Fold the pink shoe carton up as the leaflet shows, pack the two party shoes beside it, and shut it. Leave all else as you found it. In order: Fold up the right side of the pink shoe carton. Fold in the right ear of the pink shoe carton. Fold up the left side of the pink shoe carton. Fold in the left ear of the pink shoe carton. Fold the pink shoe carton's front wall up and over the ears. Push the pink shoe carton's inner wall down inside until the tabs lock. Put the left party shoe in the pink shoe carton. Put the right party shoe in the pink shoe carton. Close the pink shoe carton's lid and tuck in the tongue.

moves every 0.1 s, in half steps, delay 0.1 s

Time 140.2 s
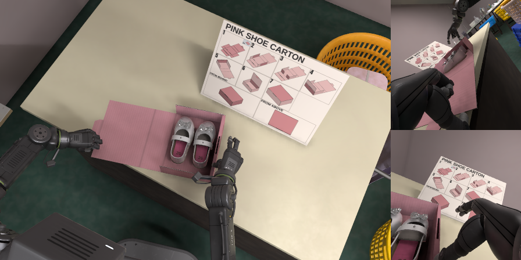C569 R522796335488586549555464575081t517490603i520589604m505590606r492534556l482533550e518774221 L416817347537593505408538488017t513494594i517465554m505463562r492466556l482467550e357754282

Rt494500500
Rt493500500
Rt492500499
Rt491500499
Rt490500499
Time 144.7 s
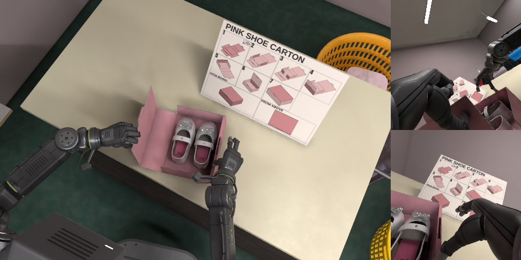C569 R522797336488586549556465575081t515490601i520589604m505590606r492534556l482533550e518774221 L460774337575566510435575492018t513494594i517465554m505463562r492466556l482467550e362759279

L609536473e571528513
L576528482e551518511
L540516489e525508505
Rt493496498 Le507502500
hold
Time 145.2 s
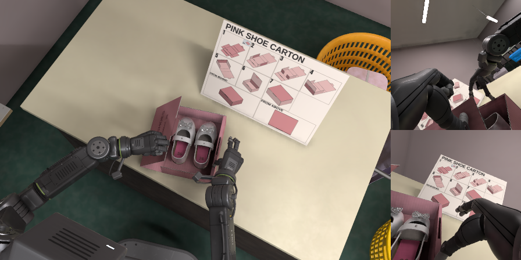C569 R522797336488586549556465575081t516490601i520589604m505590606r492534556l482533550e518774221 L479779333575565510435576492018t513494594i517465554m505463562r492466556l482467550e375765282

hold
hold
hold
hold
L500502500
hold
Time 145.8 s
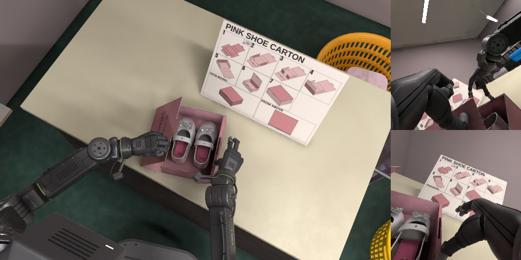C569 R522796336488586549556465575081t515490602i520589604m505590606r492534556l482533550e518774221 L479780332575565510435576492018t513494594i517465554m505463562r492466556l482467550e375765282

hold
hold
R502508497 L482534522499500504500
R505508496 L466568542499500509500
R506510495 L460580548498500513500
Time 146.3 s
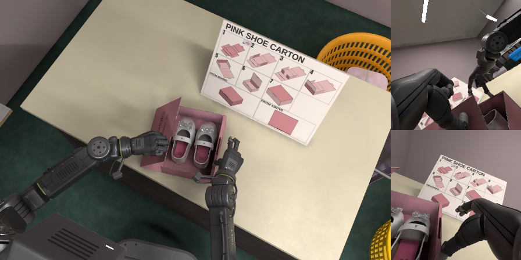C569 R522796336488586549556465575081t515490602i520589604m505590606r492534556l482533550e518774221 L478783334574566510434575491017t513494594i517465554m505463562r492466556l482467550e375765281

R505510496 L463568540499500516500
L465556529499500519500
R502510497t493496498 L466552525499500519500
L462556523499500519500
L460560523498500520500
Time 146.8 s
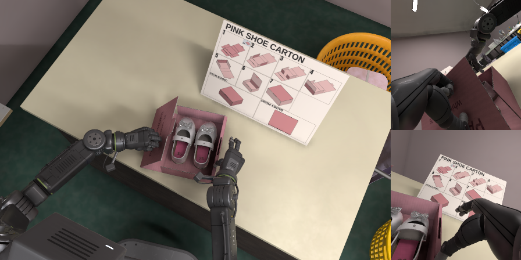C569 R523796335488586549556465575081t515490602i520589604m505590606r492534556l482533550e519774221 L470797342566574508426567491017t513494594i517465554m505463562r492466556l482467550e377765283

L457564524498500520500
L457564524497498522500
L469566517497500525500e503490524
L483562510498500528500e507490525
Rt492496498 L498548503500500522500e510492521
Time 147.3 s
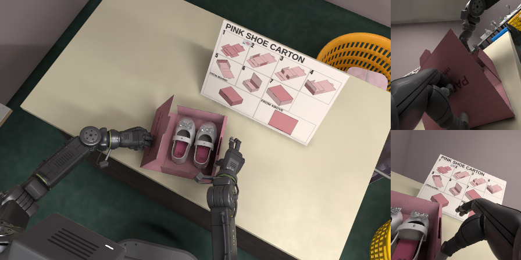C569 R523796335488586549556465575081t515490602i520589604m505590606r492534556l482533550e519774221 L461811347554584507417555489017t513494594i517465554m505463562r492466556l482467550e377763287

L506530499500500514500
L507514497
hold
hold
hold
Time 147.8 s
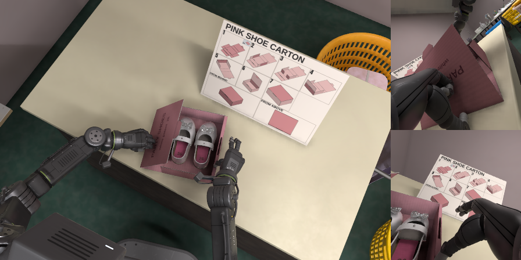C569 R523796335488586549556465575081t515490602i520589604m505590606r492534556l482533550e519774221 L461816347547588506413548489017t513494594i517465554m505463562r492466556l482467550e379762289

R501514496 L504502501
R501514496502502497500 L507504500
R501516496 L510504500
Rt492496498 L513502499
L517500497
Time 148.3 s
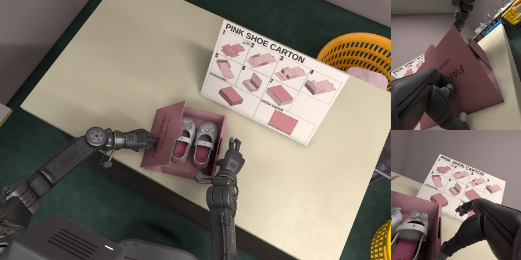C569 R523796335488586549556465575081t515490602i520589604m505590606r492534556l482533550e518774221 L462817347547588506413548489017t513494594i517465554m505464562r492466556l482467550e380762290

L519500496
L519500496500502500500
L517498497t501498500
L512496496
L511492495
